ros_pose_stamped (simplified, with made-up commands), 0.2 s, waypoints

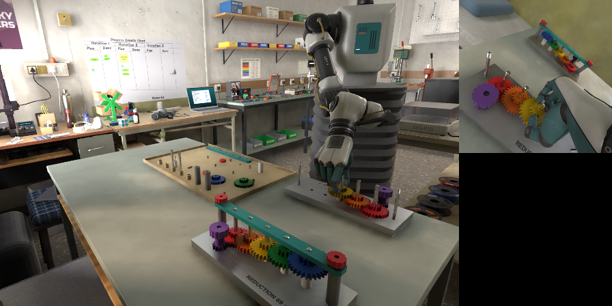R 618 -184 862, 7 8 -99, 87 -50 2, 12, tips 18 28 106, 17 65 108, 6 45 63, -10 43 56, -22 42 51. Base. Camera 1265 -348 1160, -94 -16 -30, -16 99 -3
pose: {position: {x: 0.6177, y: -0.1836, z: 0.8620}, orientation: {x: -0.865, y: -0.499, z: -0.052, w: 0.016}}
gripper: {position: 0.0124}
thumb: {thumb_x: 0.0178, thumb_y: 0.0279, thumb_z: 0.1064}
index: {index_x: 0.0174, index_y: 0.0653, index_z: 0.1079}
middle: {middle_x: 0.0063, middle_y: 0.0452, middle_z: 0.0630}
ring: {ring_x: -0.0103, ring_y: 0.0429, ring_z: 0.0563}
little: {little_x: -0.0222, little_y: 0.0420, little_z: 0.0514}
base: {forward: 0.0000, left: 0.0000, turn_left: 0.000}

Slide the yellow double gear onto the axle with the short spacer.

pose: {position: {x: 0.6177, y: -0.1836, z: 0.8621}, orientation: {x: -0.865, y: -0.499, z: -0.052, w: 0.015}}
gripper: {position: 0.0185}
thumb: {thumb_x: 0.0168, thumb_y: 0.0229, thumb_z: 0.1074}
index: {index_x: 0.0164, index_y: 0.0703, index_z: 0.1079}
middle: {middle_x: 0.0063, middle_y: 0.0453, middle_z: 0.0629}
ring: {ring_x: -0.0103, ring_y: 0.0430, ring_z: 0.0574}
little: {little_x: -0.0219, little_y: 0.0420, little_z: 0.0515}
base: {forward: -0.0001, left: -0.0001, turn_left: 0.000}
